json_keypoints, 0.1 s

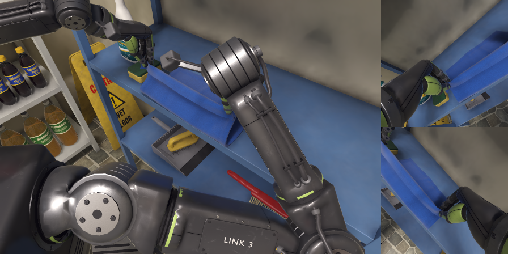R 268 -439 556, 10 -1 -100, 90 -43 9, 0, tips 15 38 125, 20 54 126, 4 54 126, -12 47 122, -27 49 109. L 467 -241 560, 9 -12 -99, -63 76 -15, 0, tips 16 -39 125, 22 -53 126, 4 -52 125, -12 -47 122, -27 -49 109. Camera -131 -346 938, 67 0 -74, -6 -100 -5
{"right": {"points": [255.9, -437.8, 675.6, 258.5, -435.0, 555.3, 276.6, -443.7, 557.1], "thumb": [15.4, 38.4, 124.8], "index": [20.4, 53.6, 126.5], "middle": [3.8, 53.6, 125.7], "ring": [-12.4, 46.6, 121.9], "little": [-27.4, 48.8, 109.0]}, "left": {"points": [456.1, -227.1, 678.7, 460.5, -233.5, 558.6, 473.1, -248.7, 561.5], "thumb": [16.0, -39.3, 125.3], "index": [22.1, -53.3, 126.4], "middle": [4.4, -51.7, 125.3], "ring": [-12.5, -46.9, 121.9], "little": [-27.3, -49.1, 109.4]}}

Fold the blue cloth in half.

{"right": {"points": [272.4, -449.6, 666.9, 269.0, -445.5, 546.6, 285.7, -456.5, 547.4], "thumb": [18.7, 70.2, 109.4], "index": [19.3, 32.4, 117.0], "middle": [4.6, 44.3, 120.8], "little": [-28.0, 48.9, 108.9]}, "left": {"points": [466.0, -239.0, 668.8, 470.3, -245.3, 548.7, 482.9, -260.6, 551.6], "thumb": [18.6, -72.3, 109.7], "index": [19.1, -33.2, 117.3], "middle": [5.1, -43.5, 120.6], "little": [-27.9, -49.4, 109.3]}}
